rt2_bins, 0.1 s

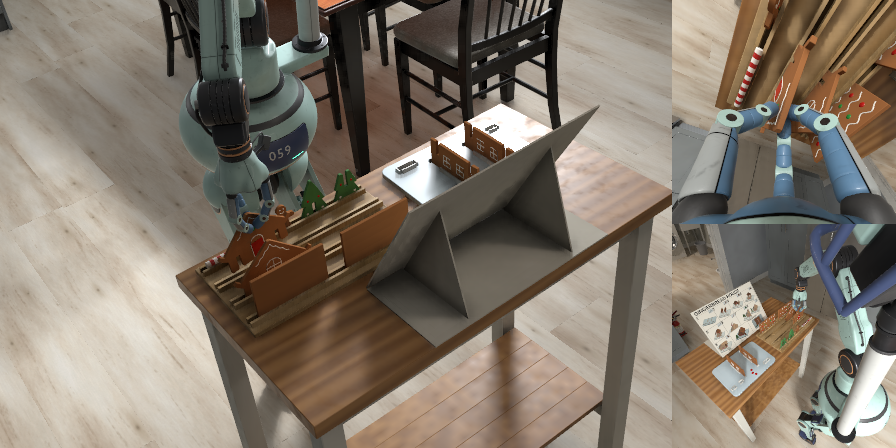R 437 -285 124, 0 0 -100, 100 -2 0, 8, tips 0 -16 147, 6 4 147, -11 6 147. Base. Camera 1593 -790 1080, -68 40 -62, 58 80 -12

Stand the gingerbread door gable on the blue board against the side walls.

0 128 142 136 128 128 128 249 128 134 123 121 124 121 135 123 122 128 128 128
